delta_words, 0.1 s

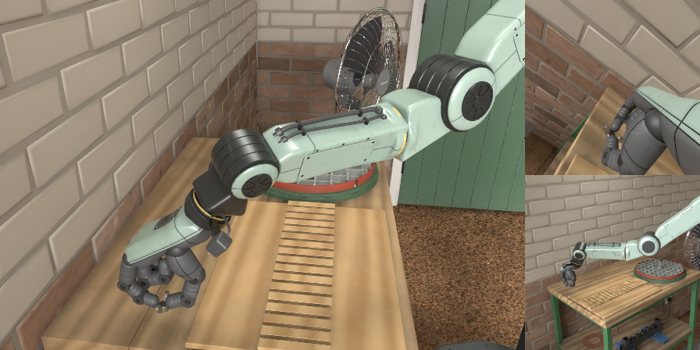R -148 483 546, 0 100 0, -99 0 17, 1, tips 23 42 129, 24 71 130, 8 54 76, -13 52 68. Base. Camera 514, 0 44 90, 100 1 0

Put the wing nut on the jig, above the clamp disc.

R up 25 close 1t501504498i501496498m500500500r500500500 B500500500
